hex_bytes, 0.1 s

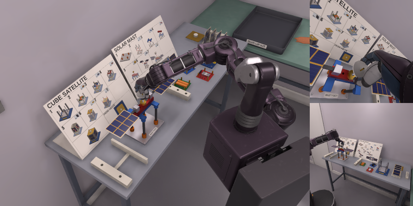R -54 877 906, 0 100 1, -59 -1 81, 30, tips 12 16 104, 20 63 105, 5 55 104, -8 35 48, -18 34 43. Base. Camera 1099, 0 71 70, 100 0 0

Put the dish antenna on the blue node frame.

8077F38117AA818800CEA800800800800800800800800800800800800800800800800800800
